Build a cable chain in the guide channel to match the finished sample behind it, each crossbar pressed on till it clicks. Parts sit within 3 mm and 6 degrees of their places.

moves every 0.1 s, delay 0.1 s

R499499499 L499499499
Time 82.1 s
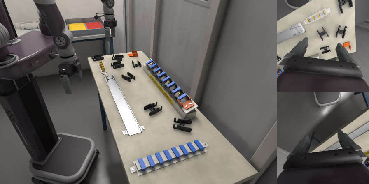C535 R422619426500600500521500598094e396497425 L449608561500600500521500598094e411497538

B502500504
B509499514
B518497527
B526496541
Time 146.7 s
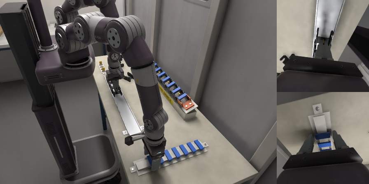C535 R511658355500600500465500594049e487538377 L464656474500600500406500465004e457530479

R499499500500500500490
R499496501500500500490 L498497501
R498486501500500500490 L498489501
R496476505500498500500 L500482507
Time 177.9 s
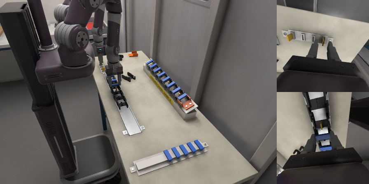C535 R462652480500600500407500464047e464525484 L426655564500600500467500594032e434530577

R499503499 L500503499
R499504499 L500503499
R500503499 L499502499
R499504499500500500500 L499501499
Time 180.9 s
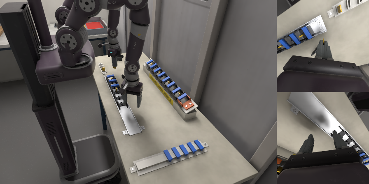C535 R493648424499600501407499537064e493521421 L461642516500600501533499594002e460515513

R530497451499519499500 L522499444499522500500
R530497451499520499500 L519498443499521500500
R532497448500521499500 L517498439500522499500
R533498445499521500500 L514499433499523500500
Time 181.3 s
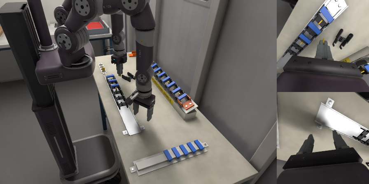C535 R505647405500600501419499559064e492521409 L470641494500600500558500581002e458515498

R533499443499521500500 L511499430499523500500
R531500443499521499500 L508500431499523500500
R530501445499521499500 L506501432499523500500
R527505451499519500500 L503508441498520500500
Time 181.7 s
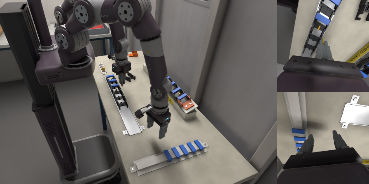C535 R520647377500600501445499584064e492530392 L476641462500600501585499553002e452521475

R523509459499516500500 L500518453498516500500
R515512473498511499500 L499522471498510500500
R507515487498506499500 L498521490
R502511496 L498514500
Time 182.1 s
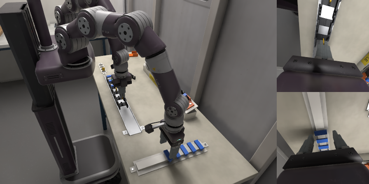C535 R528651362499600501463499593064e493538386 L476648445499600501593500536002e451529467

hold
R499499500
L498500500
hold
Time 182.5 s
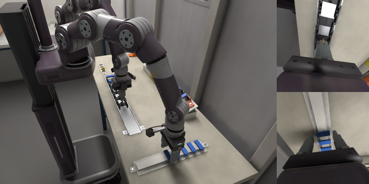C535 R529654361500600500464500593064e493542385 L476651445500600499593500535002e452532467

hold
hold
R499498502 L498499502
R498498502
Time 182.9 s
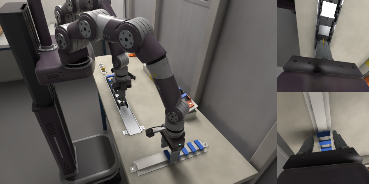C535 R529654361500600500464500593064e493542385 L476652444500600499594500535002e452532467

L498499501
hold
hold
R499499501
R499502501 L498501500
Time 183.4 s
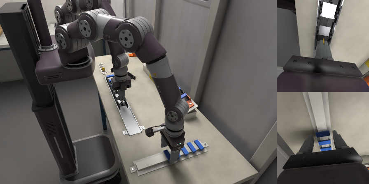C535 R529654361500600500464500593064e493541386 L475652445500600500594500535002e452532467

R499504500 L498502500
R498504500 L498503500
R498503501 L498503500
R498502501 L499502500
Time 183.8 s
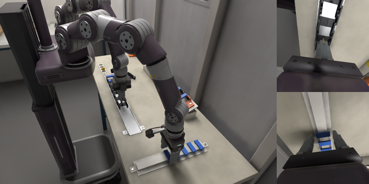C535 R529656361500600500464500593064e494543385 L475653445500600500594500535002e452533466

R498502500 L499502501
R498503500 L499503501
R499503501 L499504501
L499503501
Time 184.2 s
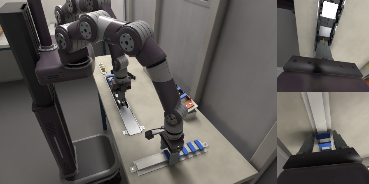C535 R528658361500600500464500593064e494545385 L475654445500600500594501535002e452535466

L499503500
L499502500
L499501500500500499500
hold
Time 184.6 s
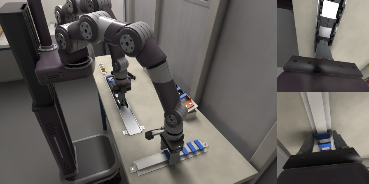C535 R529658361500600500464500593064e494545385 L475656444500600500594501535002e452536466

R499499500
L499500501500500500500
hold
R499498501500500500460 L499500501500500500515
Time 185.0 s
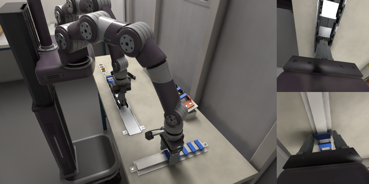C535 R529658361500600500464500593064e494545385 L475656444500600500594500535002e452536465

R499498501500500500460 L499500501500500500509
R499499501500500500460
R498499500500500500490 L499499500
R498496500500500500490 L499497500
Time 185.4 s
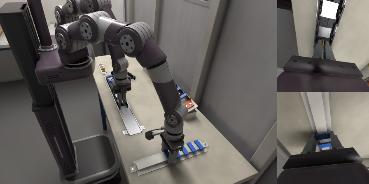C535 R529658361500600500464500593047e494545385 L475656445500600500594500535011e452536465

R498488500500500499490 L499488500
R497478504500498499500 L499480505500499500500
R489469516500493500500 L496479522500495500500
R481466530500487501500 L493482541500491500500
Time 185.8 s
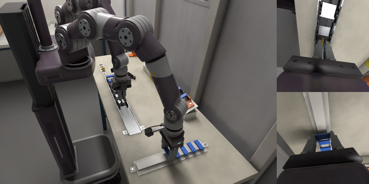C535 R527650364501600500460501592047e492536387 L475650448500600500592500538011e452529469

R473476544500482501500 L493488556500489500500
R468489554501477501500 L493494565500487500540
R466496558501475501500 L492498568501487500540
R465498558501475501500 L490500567501487500540
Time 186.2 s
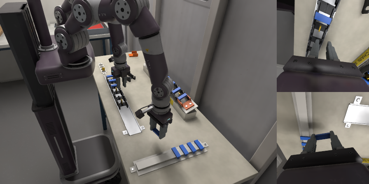C535 R517644382501600499437501578047e490524395 L473646471500600499585500552041e455523479

R464500557501475500500 L489501565501486500524
R464500557501475500500 L488501564501486501500
R464500558500475501500 L489500564500486501500
R464499559500475501500 L491499564500486500500
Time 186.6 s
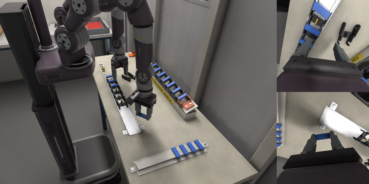C535 R502644407501600500413501549047e489518409 L469647499500600500573500568076e461520498

R463498559500475501500 L493498564500487500500
R461498558500476500500 L492497564501487500500
R462499557501475500500 L491497565501486500500
R463500557502475501500 L492498565501486500500
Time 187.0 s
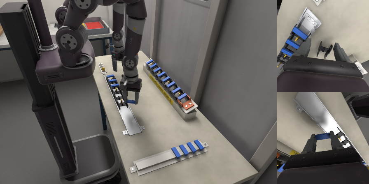C535 R487643432501600498401501515047e488516430 L465647527500600499558501582076e461520523

R463502559502475501500 L492500566501486500500
R465504558502476501500 L493500567501486500500
R468506551501478501500e477508562 L494499568501486500500e486501527
R475508541501482501500e490506533 L494498567500487500500e474504543
